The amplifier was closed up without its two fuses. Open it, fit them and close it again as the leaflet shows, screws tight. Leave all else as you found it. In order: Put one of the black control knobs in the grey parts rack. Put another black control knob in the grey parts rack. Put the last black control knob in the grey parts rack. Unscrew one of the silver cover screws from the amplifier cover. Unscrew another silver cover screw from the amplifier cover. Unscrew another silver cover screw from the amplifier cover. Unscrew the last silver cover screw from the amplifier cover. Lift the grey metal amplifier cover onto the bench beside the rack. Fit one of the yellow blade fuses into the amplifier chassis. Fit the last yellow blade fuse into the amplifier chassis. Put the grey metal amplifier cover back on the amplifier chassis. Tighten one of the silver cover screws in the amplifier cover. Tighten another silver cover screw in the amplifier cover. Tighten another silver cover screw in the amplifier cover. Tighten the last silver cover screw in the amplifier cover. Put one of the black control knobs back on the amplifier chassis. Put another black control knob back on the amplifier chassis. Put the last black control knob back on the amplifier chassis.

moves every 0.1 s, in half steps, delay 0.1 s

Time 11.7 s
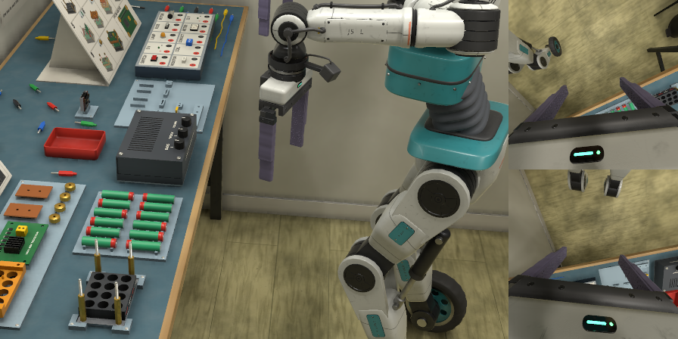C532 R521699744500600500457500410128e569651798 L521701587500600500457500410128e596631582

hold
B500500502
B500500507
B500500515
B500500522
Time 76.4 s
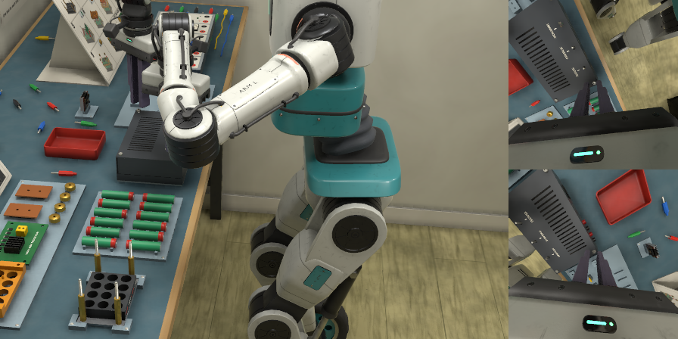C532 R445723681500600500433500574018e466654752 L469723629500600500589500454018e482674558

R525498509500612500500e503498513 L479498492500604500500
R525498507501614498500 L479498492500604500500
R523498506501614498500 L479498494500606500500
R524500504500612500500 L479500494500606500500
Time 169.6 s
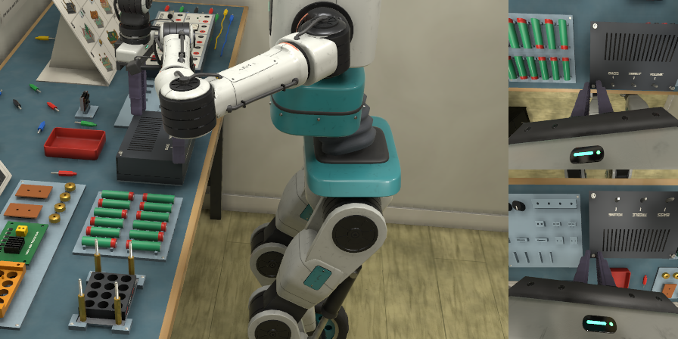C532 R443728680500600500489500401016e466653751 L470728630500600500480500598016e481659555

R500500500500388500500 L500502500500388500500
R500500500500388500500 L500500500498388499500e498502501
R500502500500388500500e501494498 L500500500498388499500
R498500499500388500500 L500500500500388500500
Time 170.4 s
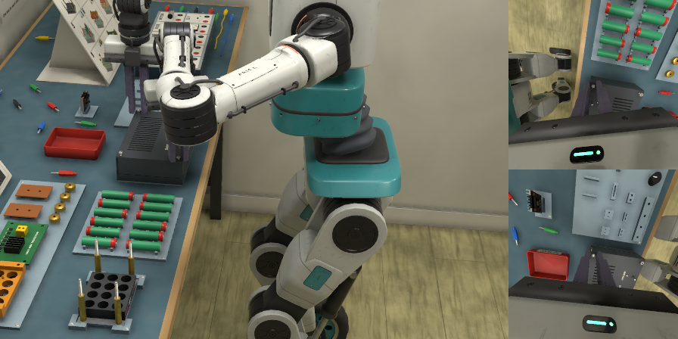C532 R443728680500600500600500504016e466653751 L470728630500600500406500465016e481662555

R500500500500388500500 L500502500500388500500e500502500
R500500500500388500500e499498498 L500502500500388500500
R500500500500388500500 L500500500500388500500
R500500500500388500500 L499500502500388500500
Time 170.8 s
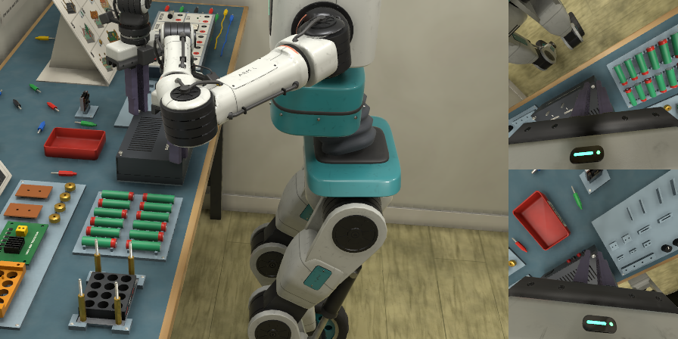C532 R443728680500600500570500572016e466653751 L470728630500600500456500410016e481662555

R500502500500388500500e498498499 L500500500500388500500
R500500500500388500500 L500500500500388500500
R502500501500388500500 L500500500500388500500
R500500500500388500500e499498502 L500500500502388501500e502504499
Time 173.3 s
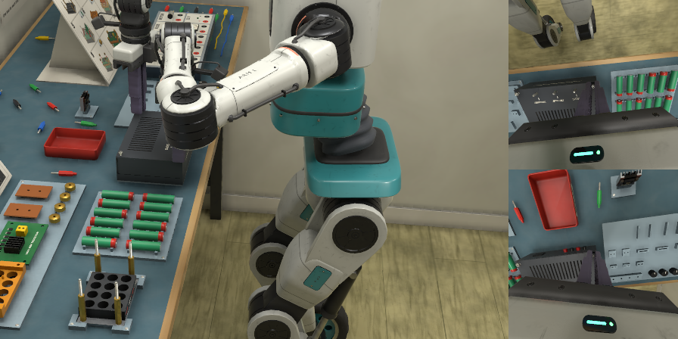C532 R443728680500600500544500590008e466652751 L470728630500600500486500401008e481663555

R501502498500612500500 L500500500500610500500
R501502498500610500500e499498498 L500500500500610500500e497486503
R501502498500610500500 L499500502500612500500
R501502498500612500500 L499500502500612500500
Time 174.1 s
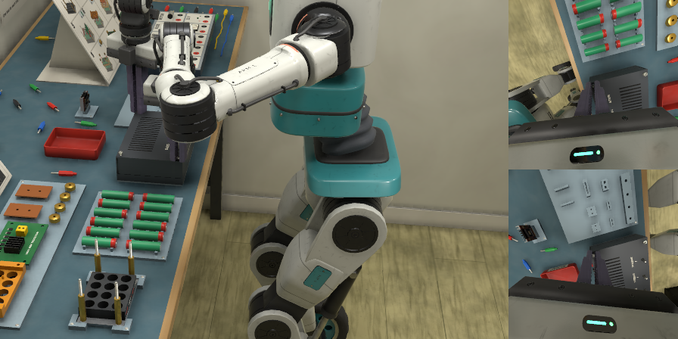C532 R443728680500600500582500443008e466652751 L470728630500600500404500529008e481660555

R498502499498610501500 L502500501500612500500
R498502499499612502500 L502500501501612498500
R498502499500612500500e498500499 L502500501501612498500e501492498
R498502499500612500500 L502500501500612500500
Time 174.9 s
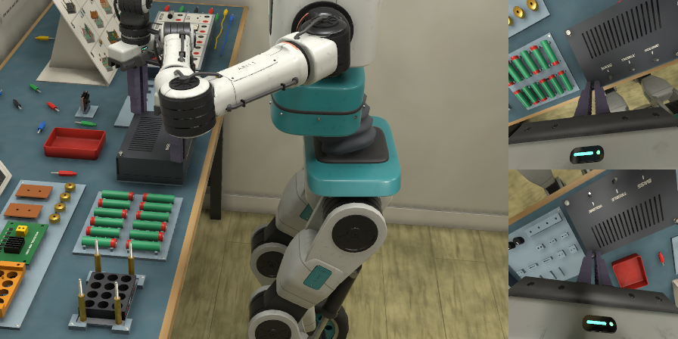C532 R443728680500600501431500427008e466653751 L470728630500600500542500591008e480658556

R498502499499604502500 L502502501501604498500
R498502499499564502500 L502502499501564498500
L501502498500522500500
hold
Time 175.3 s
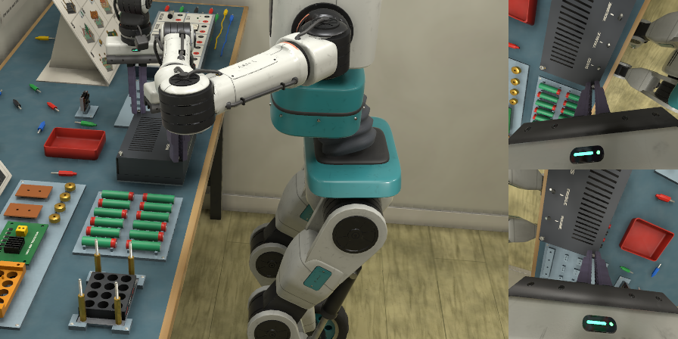C532 R443728680500600500401500489008e466653751 L470728630500600500591500542008e480657555

hold
R500502500500502500515 L501502498500502500515
R500502500500504500509 L501502498500504500508
R500502500500498500500 L501502498498498499500
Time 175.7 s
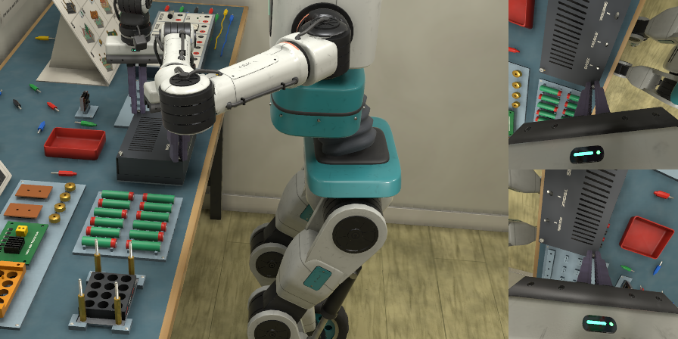C532 R443728680500600500400500491008e466653751 L470728630500600500592500539008e480657555

R500502500500482500500e500496500 L501502498498482499500
R498502499500444500500 L500502500500444500500
R500500500500408500500 L499502502500406500500
R500500500500392500500e499498502 L498500501500390500500
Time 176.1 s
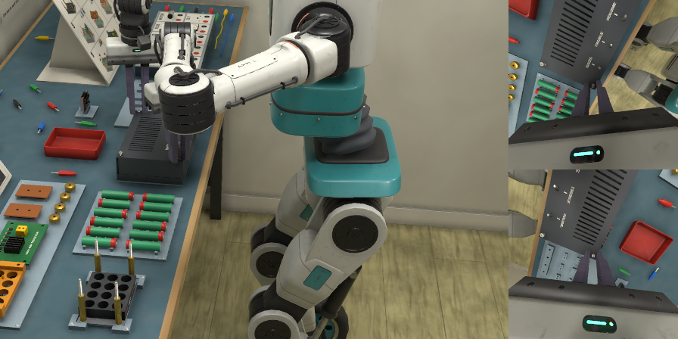C532 R443728680500600500404500472017e466653751 L471728630500600500583500556016e480657555

R500500500500388500500 L498502499500388500500
R500500500500388500500 L500500500499388502500
R500500500500388500500e498498501 L501500498500388500500e499498502
R499500502500388500500 L498500499500388500500
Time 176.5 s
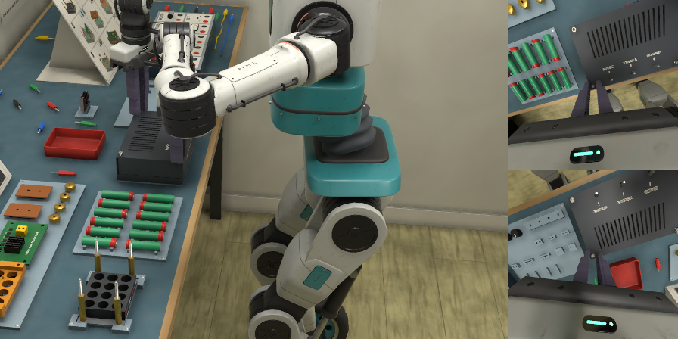C532 R443728680500600500457500410017e466653751 L470728630500600500512500599016e480659556

R500500500500388500500 L498500499500388500500
R498500499500388500500e499496496 L499500502500388500500
R500500500502388501500 L500500500500388500500
R500500500500388500500 L500500500500388500500
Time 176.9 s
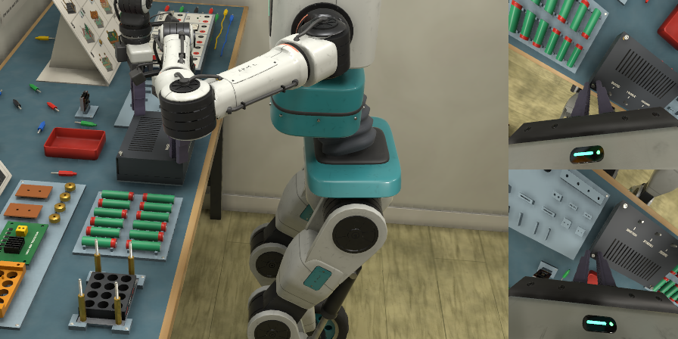C532 R443728680500600499531500405017e466652751 L470728630500600500441500581016e481659555

R501500498500388500500 L500500500498388499500
R500500500500388500500e499498498 L500500500498388499500
R500500500500388500500 L500502500500388500500
R500500500500388500500 L500500500500388500500
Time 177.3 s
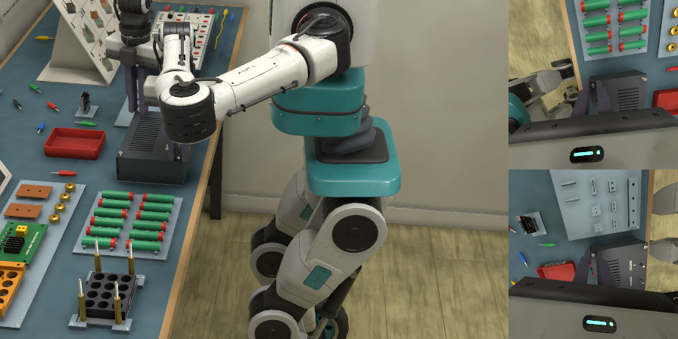C532 R443728680500600500596500472017e466653751 L470728630500600500400500497016e481661556

R500500500500388500500e500496500 L500500500500388500500e501502498
R500500500500388500500 L500500500500388500500
R500500500499388502500 L500500500500388500500
R500500500499388502500 L500500500500388500500
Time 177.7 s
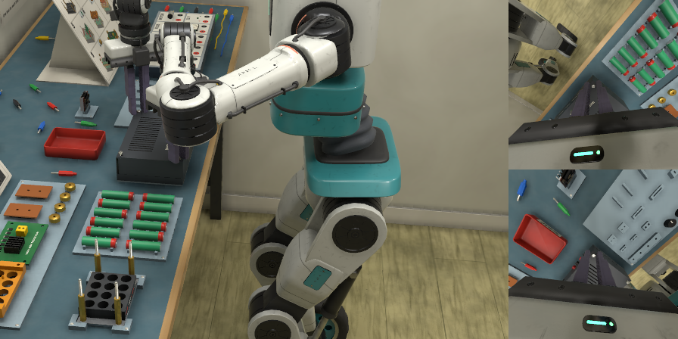C532 R443728680501600500584500555017e466652751 L470728630500600500438500422016e481662555

R499500502500388500500e498496499 L500500500500388500500
R500500500500388500500 L500500500500388500500
R500500500500388500500 L500500500500388500500e500504500
R500500500500388500500 L500500500500388500500
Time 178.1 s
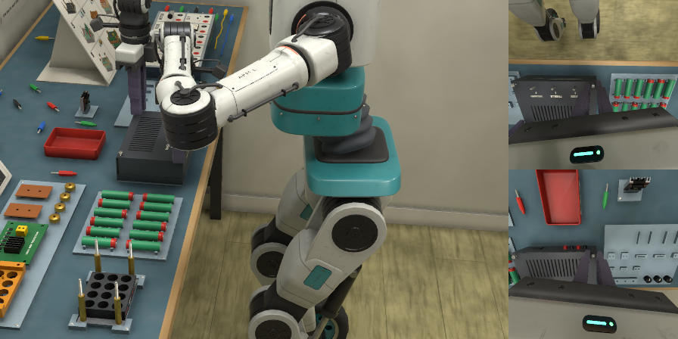C532 R443728680500600500513500599017e466652751 L470728630500600500519500402016e481664556

R500498500500388500500e498496499 L500500500500388500500
R500500500500388500500 L502500501502388501500
R500500500500396500500 L500500500500396500500
R500500500500436500500 L500500500500436500500
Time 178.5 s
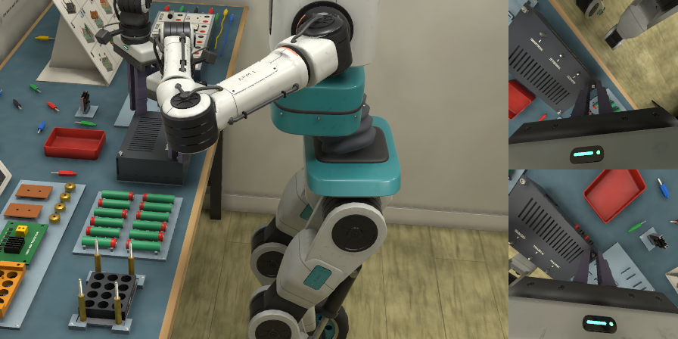C532 R443728680500600500441500581017e466652751 L470728630500600500581500442016e482666556

R500500500500478500500
L500500500500498500500
hold
R500500500500502500484 L500500500500500500484
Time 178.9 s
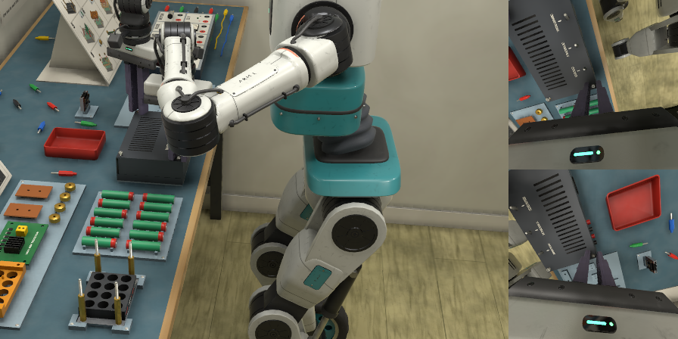C532 R443728680500600500414500552017e466653751 L470728630500600500597500477016e482667556

R500500500500504500500 L500500500500504500500
R500500500500506500500 L500500500500506500500
R500500500500506500500 L500500500500506500500
R500500500500514500500 L500500500500514500500
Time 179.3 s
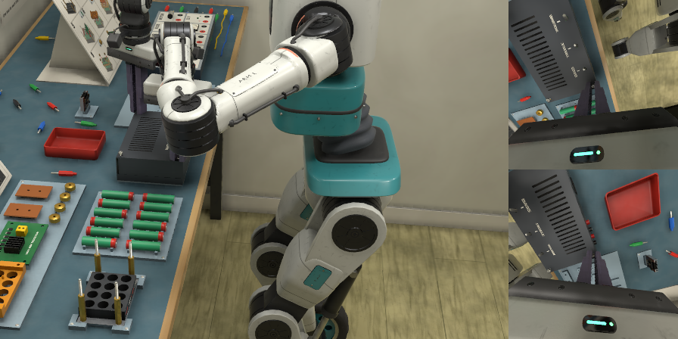C532 R443728680500600500415500553008e466653751 L470728630500600500597500476008e482667556

R500500500500552500500e502492501 L500500500500552500500
R500500500500592500500 L500500500500592500500e499490496
R500500500500608500500 L500500500500608500500
R500500500500610500500 L500500500500610500500
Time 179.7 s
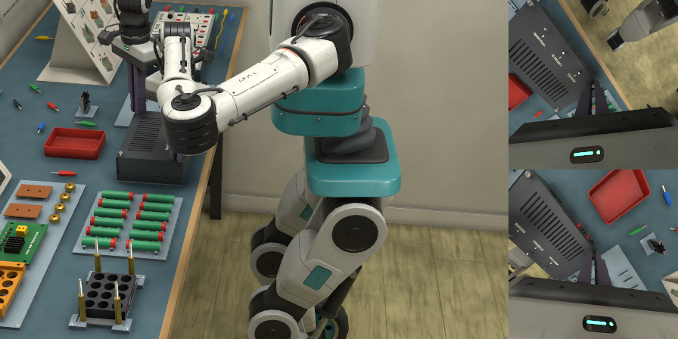C532 R443728680500600500443500582008e466652751 L470728630500600500580500440007e481666556

R500500500500612500500 L500500500500612500500
R501500498500612500500e500498500 L500500500500612500500e499490498
R501500498500610500500 L500500500500612500500
R501500498500610500500 L500500500500612500500
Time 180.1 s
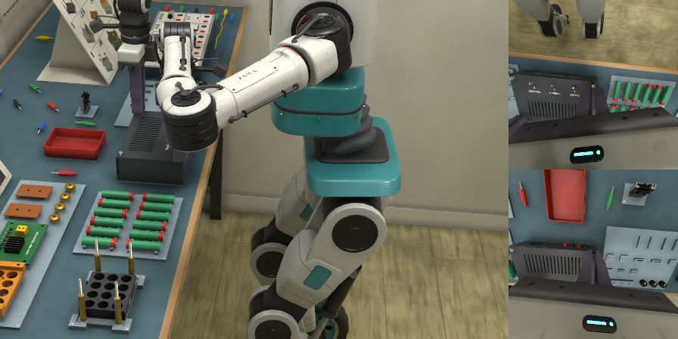C532 R443728680500600500525500597008e466652751 L470728630500600500507500400007e481664555

R501502498500612500500e500498500 L500500500500610500500e498488501
R501502498500612500500 L500500500500610500500
R501502498500612500500 L500500500500612500500
R501502498500612500500 L500500500500612500500
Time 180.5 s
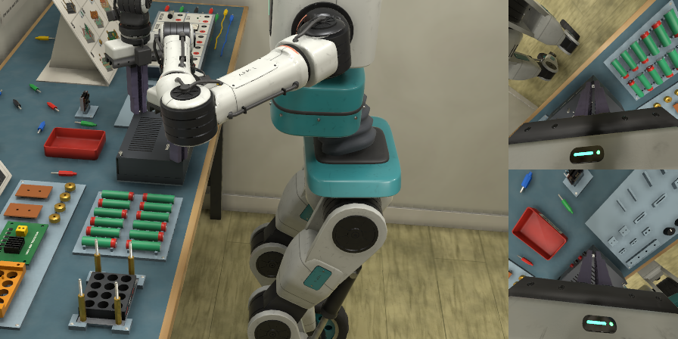C532 R443728680500600500589500545008e466652751 L470728630500600500429500429007e481662555

R499502498500610500500e500498500 L500500500500612500500
R499502498500610500500 L500500500500612500500
R499502498500612500500 L500502500500612500500
R498502499499612502500e499498502 L500502500500612500500e499488498
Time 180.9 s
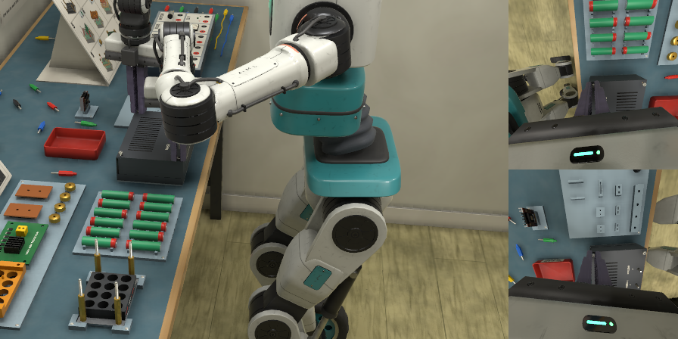C532 R443728680500600501593500462008e466652751 L470728630500600500400500508008e481661555

R500502500499612502500 L500502500500612500500
R500502500498614499500 L500502500500612500500
R501502498498614499500e500500500 L500502500500612500500
R500502500500612500500 L500502500500612500500
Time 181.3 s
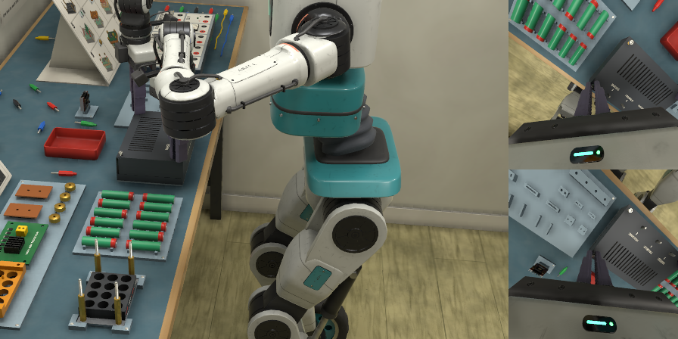C532 R443728680500600500531500405008e466653751 L470728630500600500440500580008e480659556

R501502498500612500500 L500502500500612500500
R501502498498612499500e502498501 L500502500501612498500
R499502498498612499500 L500502500501614498500
R498502499500612500500 L500502500502612501500e502494499
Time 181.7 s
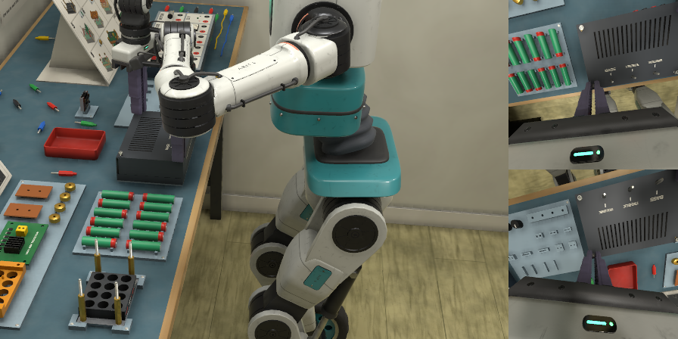C532 R444728680500600500448500414008e466652751 L470728630500600499522501598007e480658556

R498502499500612500500 L501502498500612500500
R498502499500604500500 L501502498500604500500
R498502499500566500500 L501502498500564500500
L500502500500522500500
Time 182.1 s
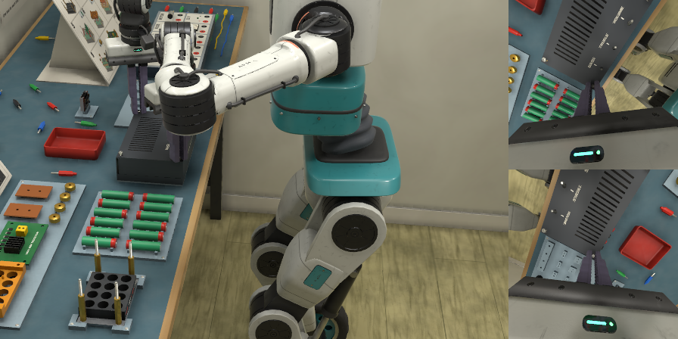C532 R443728680500600500402500480008e466652751 L470728630500600500587500549008e480657555

hold
hold
R499502502499500502514 L500502500501500498515
R499502502499500502511 L500502500501500498511
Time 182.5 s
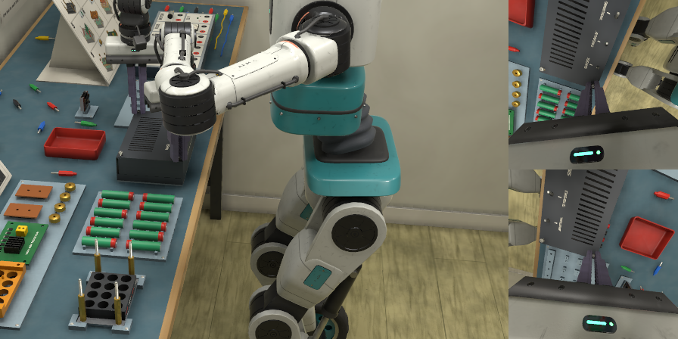C532 R443728680500600500400500490008e466652751 L470728630499600500592501540007e480657555

hold
hold
hold
hold
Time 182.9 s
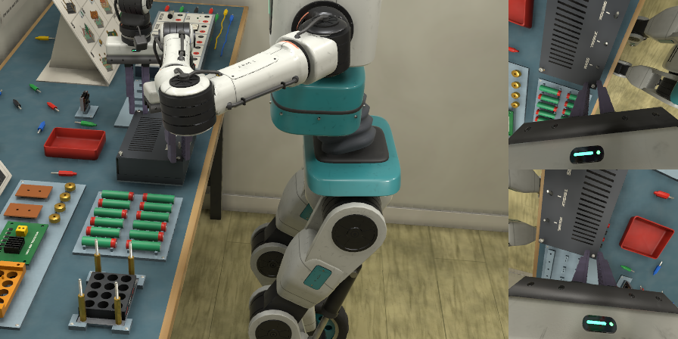C532 R443728680500600500400500491019e466652751 L470728630500600500592500540018e481657555

R498492499 L498492499
R500476500 L500476500
R504472501500474500500 L496472499499474502500
R514484504501428498500 L487484495500430500500e500484500
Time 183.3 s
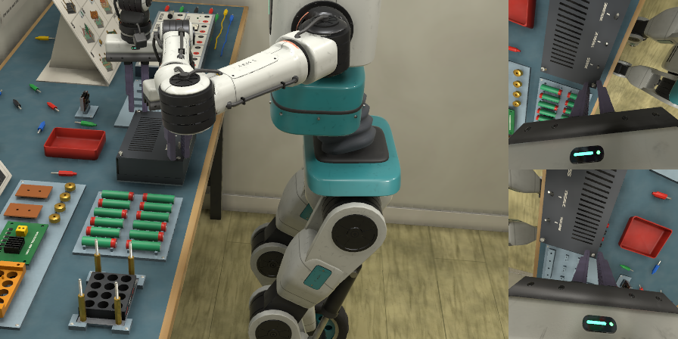C532 R443726680500600500400500490019e466651751 L470726630500600500592500540018e480656555

R519494507501398498500e504492509 L479496492500400500500
R521498508500390500500 L479498492500390500500
R521496508500390500500 L481498493500390500500
R521500506500390500500 L481500493500390500500
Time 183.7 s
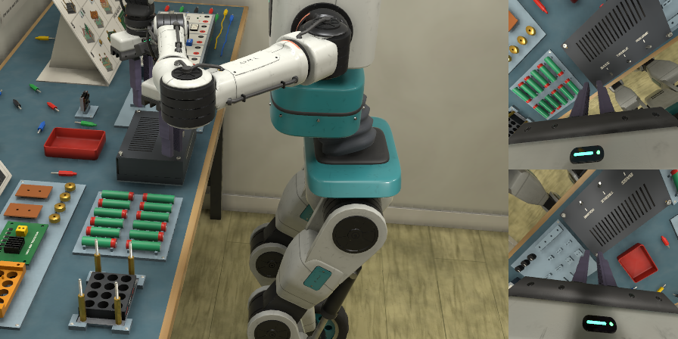C532 R447723681500600500429500430019e467650753 L466724628500600500546500589018e481654555

R519500505500388500500e504498509 L481498495500390500500
R519500505500388500500e504494509 L480498497500392500500
R520498503500388500500 L480498497500392500500
R520498503502388501500 L480500497498390499500
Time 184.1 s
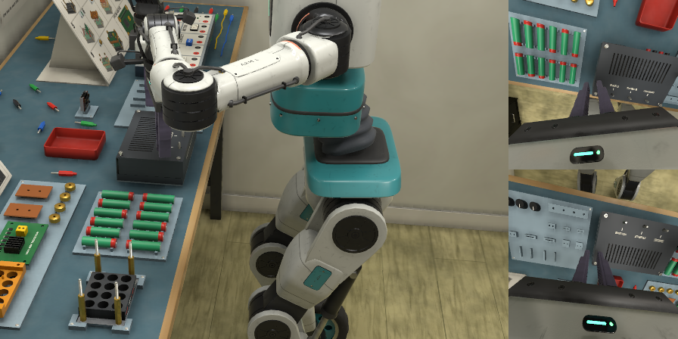C532 R451723682500600500496500400019e468650756 L463723627500600500474500597018e481654554

R518500501502390501500 L480500497498390499500
R518500501501390498500 L480500499500390500500
R520500501501388498500e501496502 L482500499500390500500e497498503
R521500499500388500500e501494502 L481500501500392500500e497498503
